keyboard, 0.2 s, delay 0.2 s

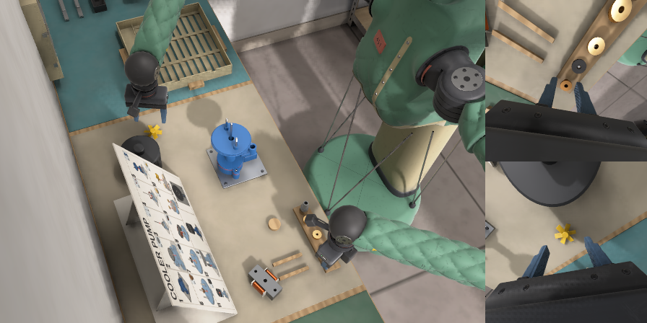R -210 1232 916, 0 100 0, -100 0 5, 68. L 289 1275 508, 0 100 0, 73 0 68, 34. Base. Camera 1306, 4 85 53, 100 -5 0

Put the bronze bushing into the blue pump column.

L> a1 s1 x25
